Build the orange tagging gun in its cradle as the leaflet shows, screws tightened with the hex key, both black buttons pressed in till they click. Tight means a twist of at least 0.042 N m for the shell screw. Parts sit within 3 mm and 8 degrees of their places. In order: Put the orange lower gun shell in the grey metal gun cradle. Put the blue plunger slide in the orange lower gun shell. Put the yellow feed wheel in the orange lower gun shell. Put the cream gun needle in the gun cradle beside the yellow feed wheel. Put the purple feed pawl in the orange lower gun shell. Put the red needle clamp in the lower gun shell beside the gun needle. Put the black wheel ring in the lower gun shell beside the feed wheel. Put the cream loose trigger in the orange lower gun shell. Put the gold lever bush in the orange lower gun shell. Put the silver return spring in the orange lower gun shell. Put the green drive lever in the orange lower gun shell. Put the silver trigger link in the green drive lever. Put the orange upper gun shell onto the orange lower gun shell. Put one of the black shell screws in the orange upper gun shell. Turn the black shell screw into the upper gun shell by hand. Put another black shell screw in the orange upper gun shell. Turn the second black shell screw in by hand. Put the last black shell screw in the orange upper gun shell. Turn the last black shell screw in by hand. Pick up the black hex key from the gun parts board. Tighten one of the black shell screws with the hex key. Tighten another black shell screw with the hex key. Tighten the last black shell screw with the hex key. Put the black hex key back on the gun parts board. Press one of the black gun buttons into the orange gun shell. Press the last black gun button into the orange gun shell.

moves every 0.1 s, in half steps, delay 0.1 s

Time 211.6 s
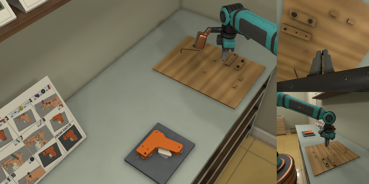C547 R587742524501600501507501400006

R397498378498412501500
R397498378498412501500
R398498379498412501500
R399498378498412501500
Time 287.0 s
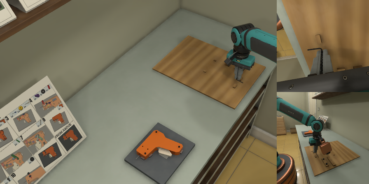C547 R605754514501600499421501561003

R461488651543502555500
R463496647543500552500
R468502628538500546500
R476508606532502539500
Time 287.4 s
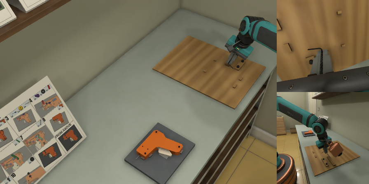C547 R598752541469592523427461556003

R482514572523502528500
R490520545515502519500
R494514521
hold
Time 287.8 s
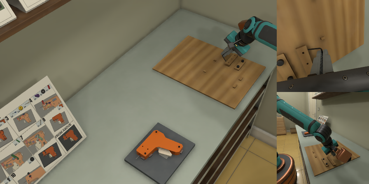C547 R596754551458585532433447552003

hold
hold
R502502496497500497500
R505504493495500494500
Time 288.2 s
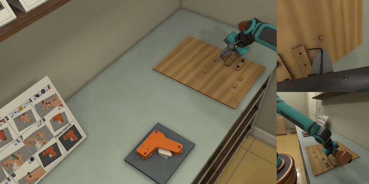C547 R596755551457584533434446552003

R505504491494500492500
R507500489494500489500
R507494489490500485500
R508492491485500479500
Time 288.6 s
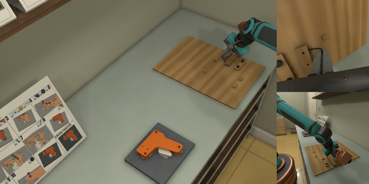C547 R597756550462588530431452554003

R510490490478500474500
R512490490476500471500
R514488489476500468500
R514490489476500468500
